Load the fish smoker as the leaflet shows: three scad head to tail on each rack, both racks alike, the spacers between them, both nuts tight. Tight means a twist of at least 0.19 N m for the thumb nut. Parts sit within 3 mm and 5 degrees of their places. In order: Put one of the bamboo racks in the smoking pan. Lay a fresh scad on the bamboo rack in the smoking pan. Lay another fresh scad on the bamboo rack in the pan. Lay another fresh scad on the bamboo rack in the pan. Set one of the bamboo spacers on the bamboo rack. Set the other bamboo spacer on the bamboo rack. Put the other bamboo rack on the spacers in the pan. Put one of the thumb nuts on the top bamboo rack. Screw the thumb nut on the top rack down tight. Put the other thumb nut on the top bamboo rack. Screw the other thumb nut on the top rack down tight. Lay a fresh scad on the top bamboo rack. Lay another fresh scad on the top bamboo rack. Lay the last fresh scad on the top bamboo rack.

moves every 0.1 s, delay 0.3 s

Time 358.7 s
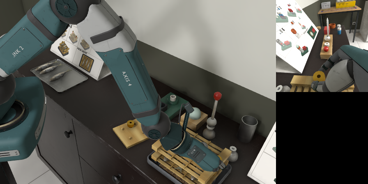C537 R558658381557566549556513418012t515529624i515566625m507545563e469544384

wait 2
Rt501510497i502489497
Rt500504499i500496499
Rt500499500i500501500
Rt500497500i500503500
Rt500495500i500505500
Rt500493500i500506500m500499505
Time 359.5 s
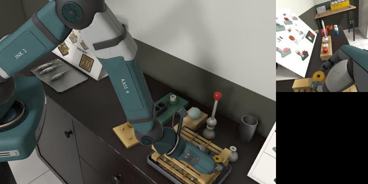C537 R558658381564559550553513416013t515528624i515567625m507545563e471546384

Rm500498507
Ri500502500m500499509
hold
R501499500496497506500m499501504
R502498500492493512500
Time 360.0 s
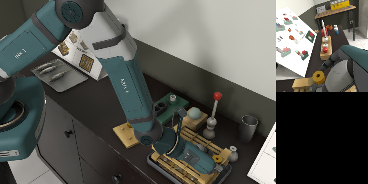C537 R557658381564559550553513416023t515521624i515574625m507543569e471546384

R503497501490490515500m500500502
R503497501489488515500m500500501
R503497500488487515500m500500501
R503497500488485514500
R504497501487483513500
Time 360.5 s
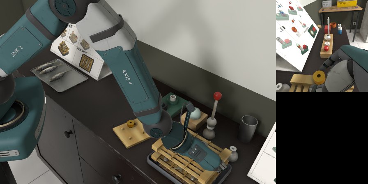C537 R558658382544577547561513422023t515520624i515574625m506543574e468542384

R504498502487481513500
R503499502486479511500
R503499502486478509500
R503499502487477508500
R503500503487476507500
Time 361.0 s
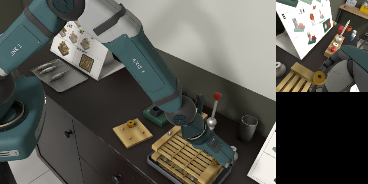C537 R558657382509594534581513443023t515520624i515574625m506543574e468542385

R502500503486475505500
R501500503486475503500
R500500503487475502500
R500500504486474501500
R500500504486474500500
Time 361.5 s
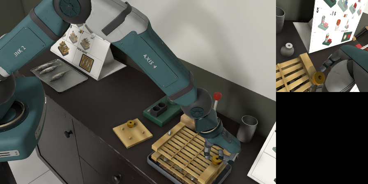C537 R559658382488599507598513482023t515520624i515574625m506543574e470544386

R500500503486476499500
R499500503486476497500
R498500504486476496500
R497500504486478495500
R497501503486479494500
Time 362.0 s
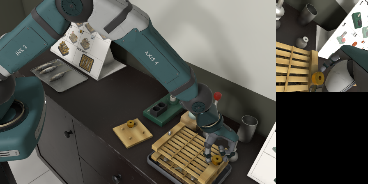C537 R559658382494597475596513527023t515520624i515574625m506543574e469543388

R497501502486481492500
R497501502486482491500
R497501502487484491500
R497502501487486490500
R497503501488487489500
